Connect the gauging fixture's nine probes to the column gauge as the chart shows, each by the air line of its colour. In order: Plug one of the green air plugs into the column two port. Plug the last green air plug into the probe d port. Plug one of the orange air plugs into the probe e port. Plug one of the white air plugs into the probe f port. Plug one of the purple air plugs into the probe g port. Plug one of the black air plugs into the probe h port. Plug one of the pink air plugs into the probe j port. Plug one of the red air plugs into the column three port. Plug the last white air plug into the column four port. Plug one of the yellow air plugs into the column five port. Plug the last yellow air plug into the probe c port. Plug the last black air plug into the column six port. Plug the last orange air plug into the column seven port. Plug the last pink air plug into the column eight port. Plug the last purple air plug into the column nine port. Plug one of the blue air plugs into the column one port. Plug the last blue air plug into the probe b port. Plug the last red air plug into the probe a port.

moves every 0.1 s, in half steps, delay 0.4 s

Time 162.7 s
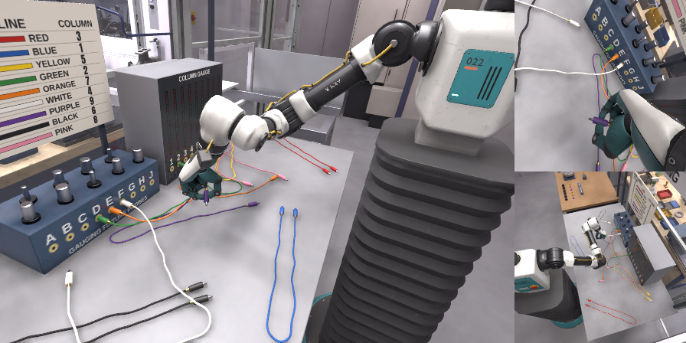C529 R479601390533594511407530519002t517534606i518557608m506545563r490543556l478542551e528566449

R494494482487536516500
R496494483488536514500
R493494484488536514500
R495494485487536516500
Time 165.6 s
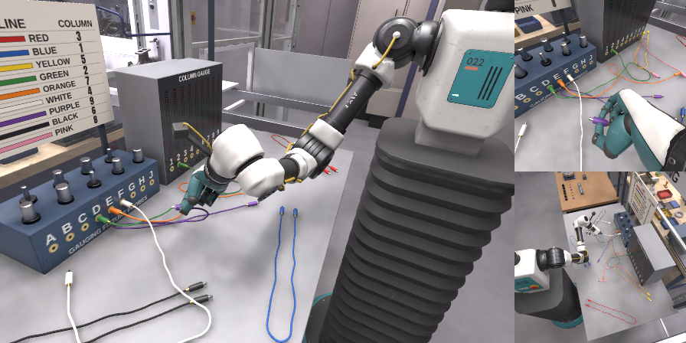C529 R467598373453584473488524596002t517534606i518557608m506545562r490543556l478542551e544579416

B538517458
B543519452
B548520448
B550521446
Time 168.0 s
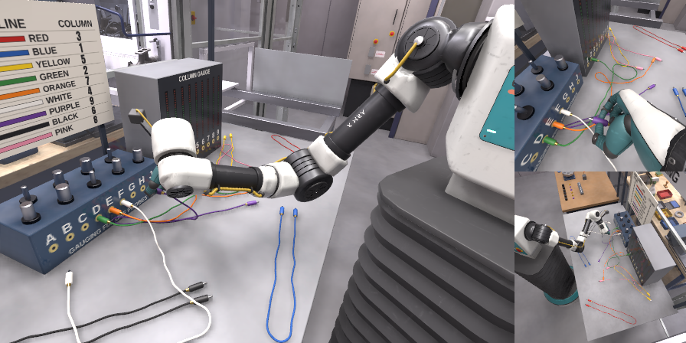C529 R449598388446584500537524590002t517534606i518557608m506545563r490543556l478542551e536579388

R487524527500502500500
R478544543499504497500
R473552550499506497500
R471560555499506497500
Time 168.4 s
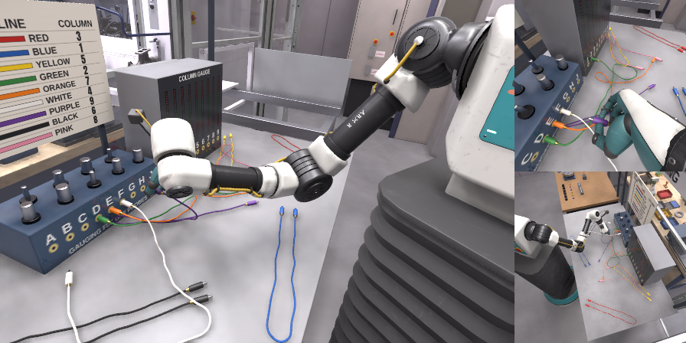C529 R448598388446584500537524590002t517534606i518557608m506545563r490543556l478542551e536579388

R470558552501506498500t500506497i502493496
R471548544t500507496i502492495
R474534532500502500500t500509496i501491495
R481520520t501510495i501490495
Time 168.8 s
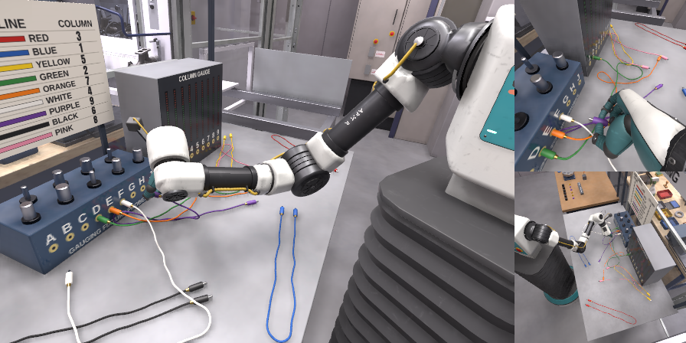C529 R444606395447585500539524589002t517534606i518557608m506545562r490543556l478542551e535577393

R490510509t501511494i502489494
R497500503t501507496i502493496
Rt501505497i501495497
hold
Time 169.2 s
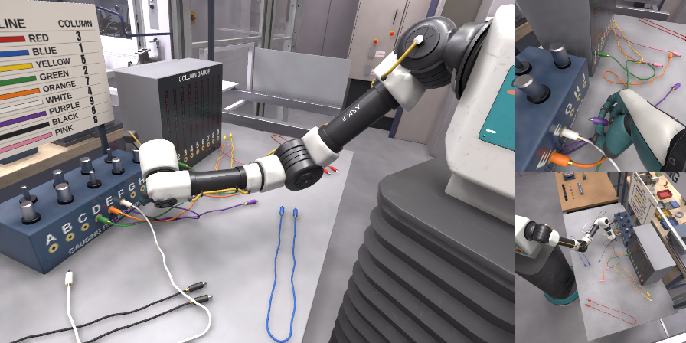C529 R438616404448585502542524588001t517534606i519556608m506545562r490543556l478542551e532575394

R503496499
hold
hold
R484496507
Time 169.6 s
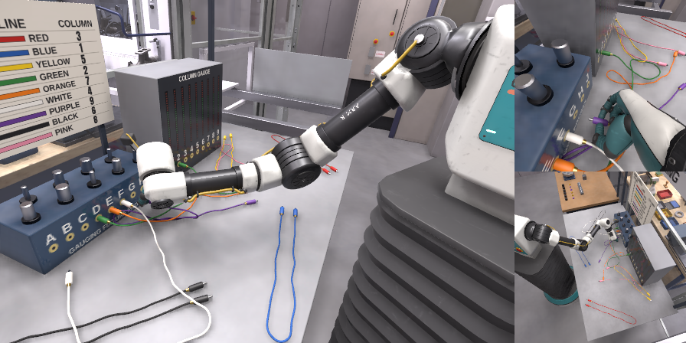C529 R436618406448585502542524588001t517534606i519556608m506545562r490543556l478542551e530574393

R469496513
R468494515
R484496508t500506497i501493497
R491496505t500505498i501494498
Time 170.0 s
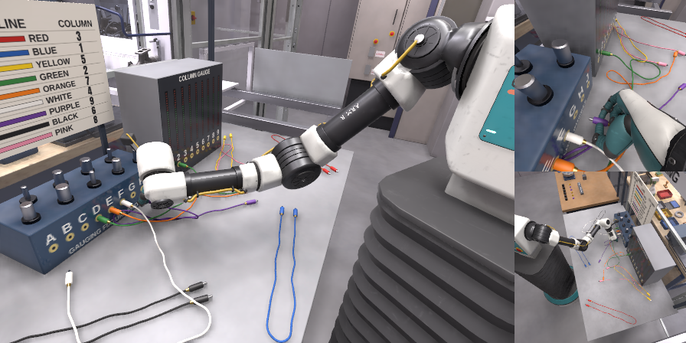C529 R436618406448585502542524588002t517534606i519557608m506545562r490543556l478542551e530574393

R495494502
R495494502t501506498i501494497
R497494501
R496492500t502507497i501493496
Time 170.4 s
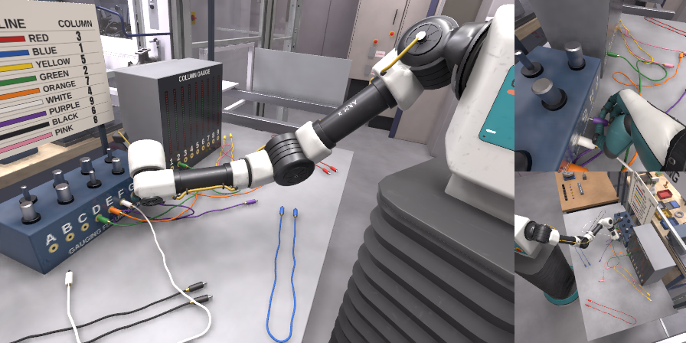C529 R431618408448585502542524588002t517534606i519556608m506545562r490543556l478542551e526570391

R494492498t502508496i501492496
R496492498t502509496i502491496
Rt502510495i502490495
Rt502511495i502489494
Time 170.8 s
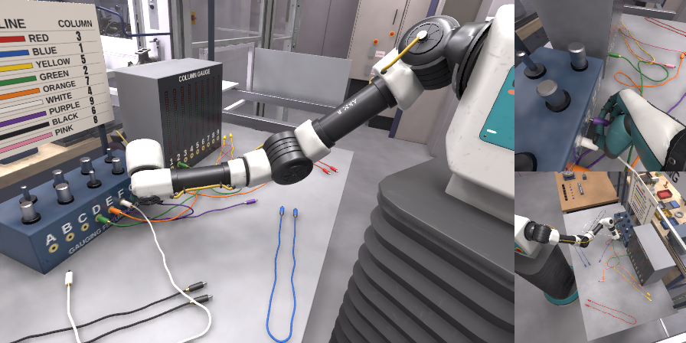C529 R430618408448585502542524588002t516534606i518556608m506545562r490543556l478542551e525569390

Rt502512494i502488493
hold
R498494499t503517490i504483489
R496494500t503519489i503482488
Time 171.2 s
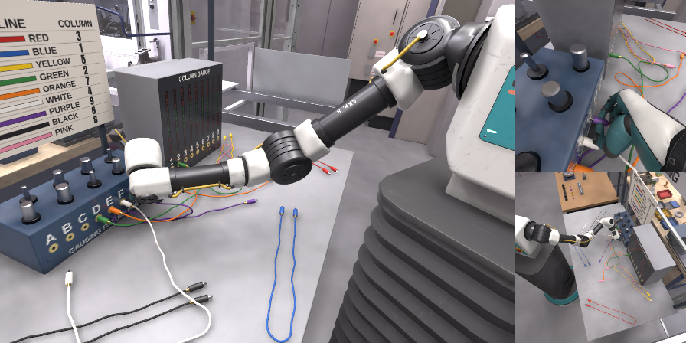C529 R429618408448585502542524588001t517535606i519556608m506545562r490543556l478542551e524569390

R491492501i503481487
R489492500
R487492501
R482492501
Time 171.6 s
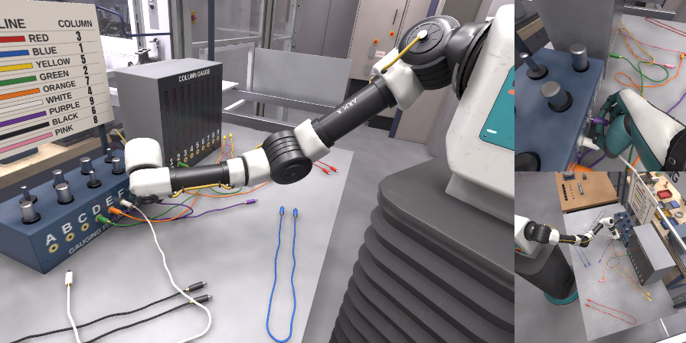C529 R429618408448585502542524588001t517535606i519556608m506545562r490543556l478542551e524569390

R482490501
R485488500
R492490499
R501494498
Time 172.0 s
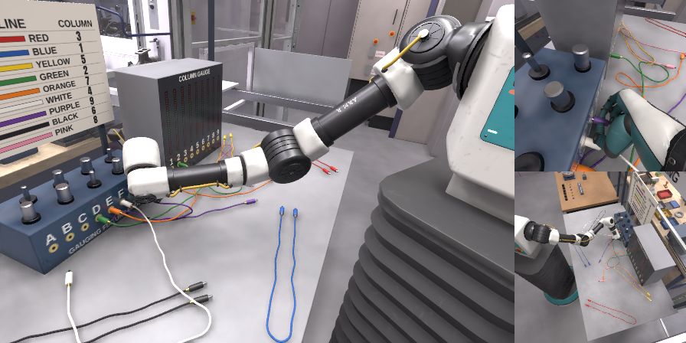C529 R428618409448586502542523587000t516535606i519557608m506545562r490543556l478542551e523568389

R504494500
hold
hold
hold
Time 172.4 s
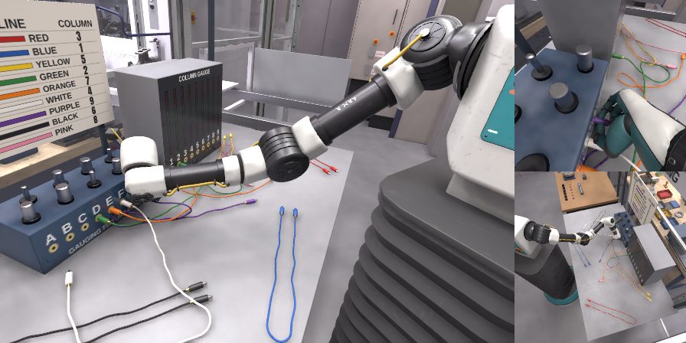C529 R427617409448586502543524587000t516536606i519557608m506545562r490543556l478542551e521566388

Rt503517490i503483488m500500501r500500501
R500494500t502508496i501492494m500499505r500498503l501498502
R500492500t502498500i499504498m500498508r500499505l500499504
R504488500t502494500i499508499m500500506r500499506l500498505
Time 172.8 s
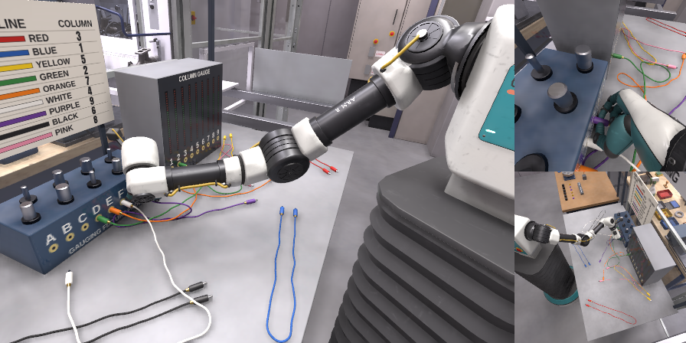C529 R427617409448585502542524588000t516535606i519557609m506545562r490543556l478542551e522568389

R509482499t502493501i499509500m500500504r500499504l500499504
R516480498499498497500t500494501i499506501m500500502r500500502l500500502
R518472492496492494500t500498500i500502500m500500502r500500502l501500502
R522466489493482486500i500499500m500500504r500500502
R519464486491474481500m500500503r500500502l501500502
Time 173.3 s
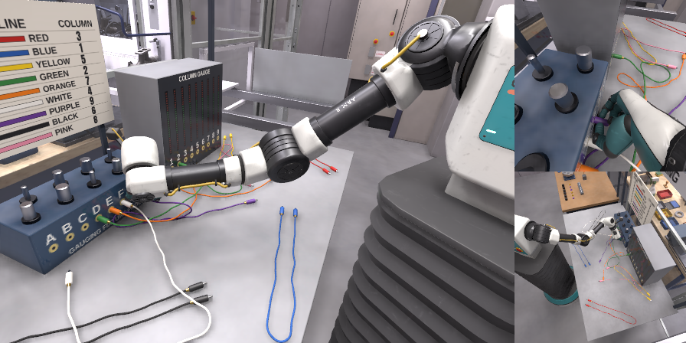C529 R427617409448585502542524588003t517534606i518560607m506543569r490541561l478540555e522567389

R516468487491472479500r500500502
R512474486491470479500l500500501
R512476486492470477500r500499501
R510476487492470477500
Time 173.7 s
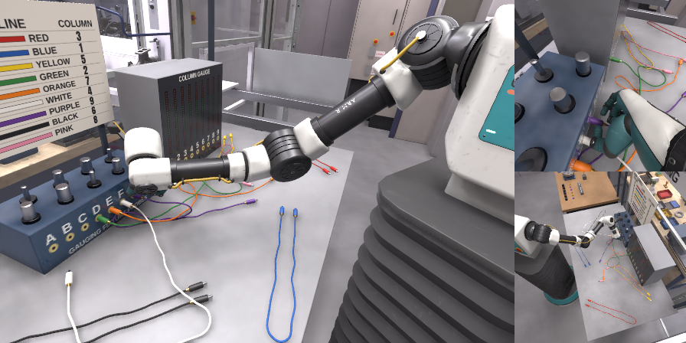C529 R430612408451587497538524589011t518528606i518566608m506543572r490541564l478539558e524569393

R510476487492472477500
R512476486495476481500
R512476486497482486500
R509482489
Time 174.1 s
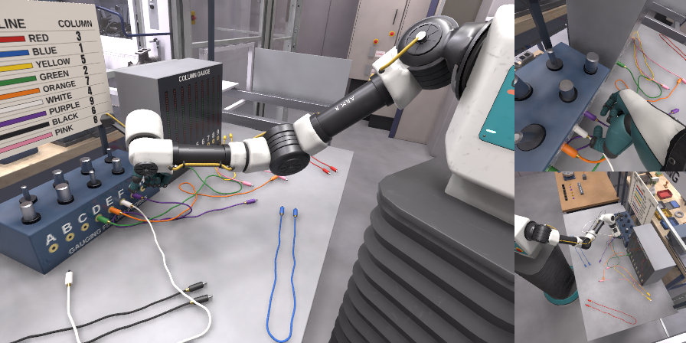C529 R433608405466593484523525594011t518529606i517565608m506543574r490541566l478539559e524567397

hold
hold
hold
hold
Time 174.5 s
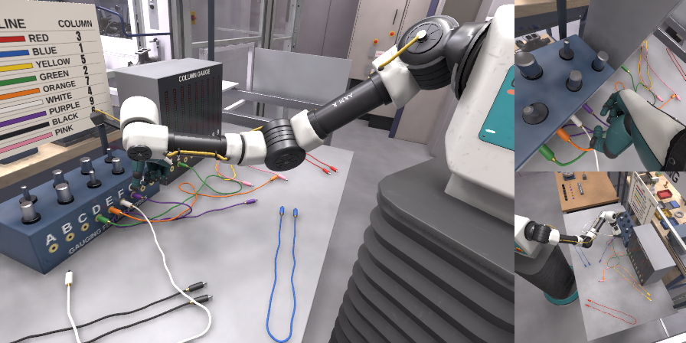C529 R435604401482595476511526596011t518529606i517565608m506543574r490540566l478539559e522565397

B500500501
B501499511
B502498528
B502496545
B503495556
B504495560
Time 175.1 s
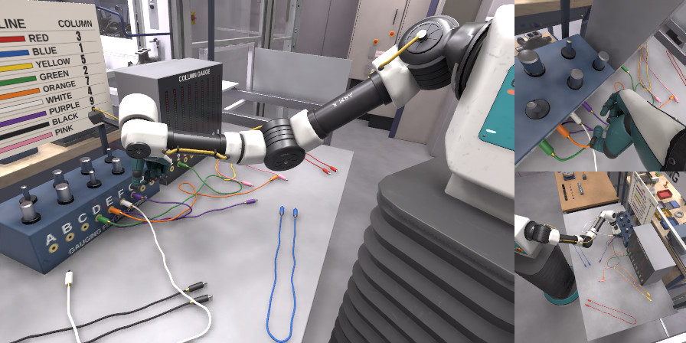C529 R436603400483595475510526596011t518529606i517565608m506543574r490540566l478539559e521565397

R503496499 B504495556
B502496543
B501498525
hold
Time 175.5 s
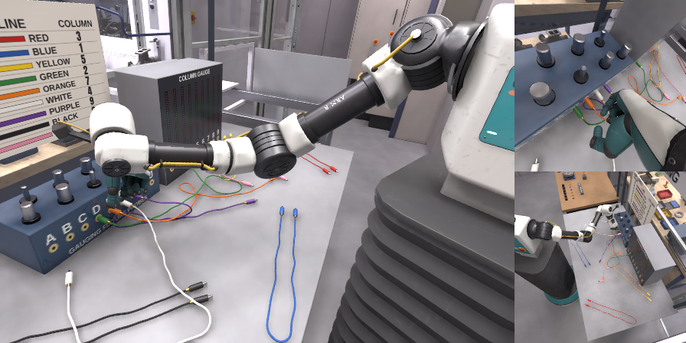C529 R428603377487595473497527596011t518529606i517565608m506543574r490540566l478539559e514565387

hold
hold
hold
hold
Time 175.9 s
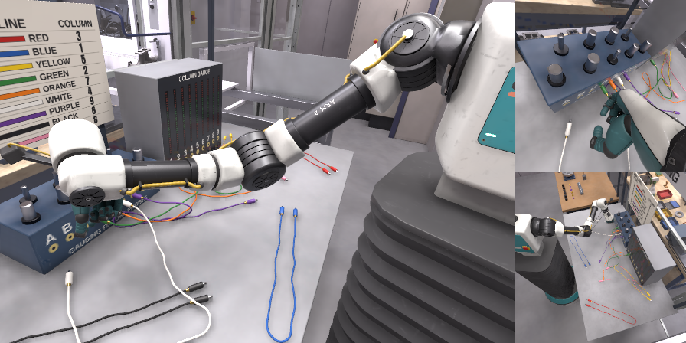C529 R424603358490596472486526596011t518529606i518565608m506543574r490540566l478539559e508565375

hold
hold
hold
R507494499501490503500
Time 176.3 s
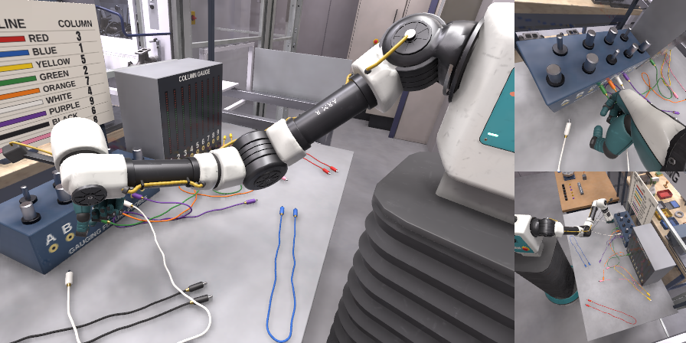C529 R424603358490595472486526595011t518529606i518565608m506543574r490540566l478539559e508565375

R510492497501480503500
R512492498500470504500
R512492496500464504500
R514494497502460505500
R514496497501458507500
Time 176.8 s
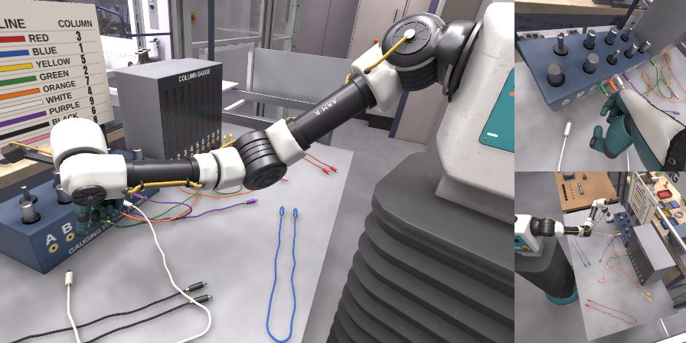C529 R424603358490596472485526595011t518529606i518565608m506543574r490540566l478539559e508565376

R515498495500458506500
R515498495500458506500
R516498493500460506500
R518498494500460506500
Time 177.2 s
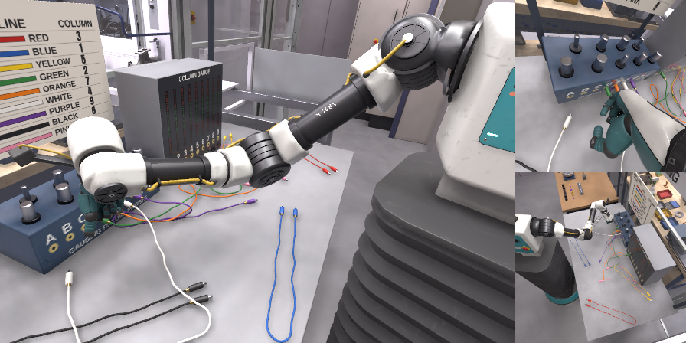C529 R426602357494596471462525589011t518529606i518565608m506543574r490540566l478539559e511568383

R518498492498458506500
R518498492498458506500
R520498493498458506500
R521500491498458506500
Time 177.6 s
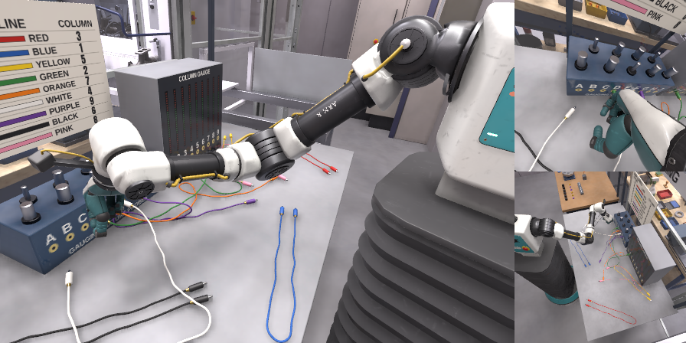C529 R429603357498596470438522575011t518529606i518565608m506543574r490540566l478539559e515569393

R521500491498458506500
R522500489496460505500
R522500489496460505500
R523500490496460505500
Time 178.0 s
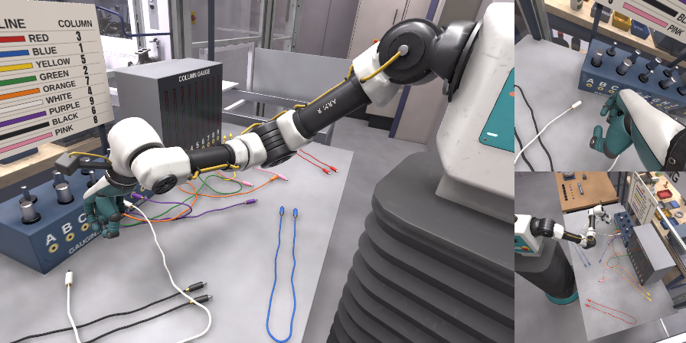C529 R432603355503595470418520554011t518529606i517565608m506543574r490540566l478539559e517566404

R523502490496458505500
R524502488494458504500
R524502488495458502500
R524500488495458502500
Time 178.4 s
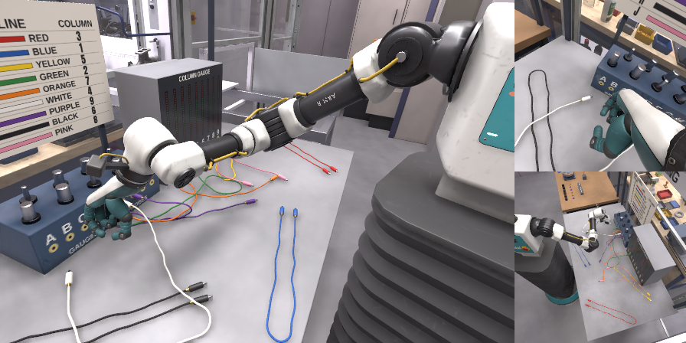C529 R437604353508595469406518529011t518529606i517565608m506543574r490540566l478539559e518560415

R524502488495460502500
R524502488495460502500
R526502489495460502500
R526502489495458502500
